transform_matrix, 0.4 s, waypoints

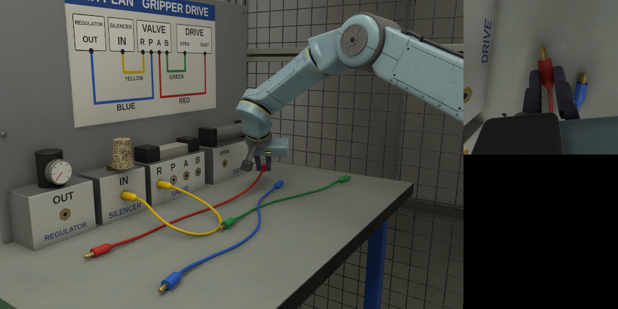R 737 -273 47, 20 -45 -87, -90 -43 1, 15. Base. Camera 140 681 324, 58 -79 -21, -81 -59 0
matrix: 0.377 -0.903 0.203 0.737 -0.782 -0.428 -0.453 -0.273 0.497 0.012 -0.868 0.047; gripper: 0.015
base: 0.000 0.000 0.000

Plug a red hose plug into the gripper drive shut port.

matrix: 0.704 -0.642 0.304 0.740 -0.515 -0.756 -0.404 -0.296 0.489 0.128 -0.863 0.098; gripper: 0.000
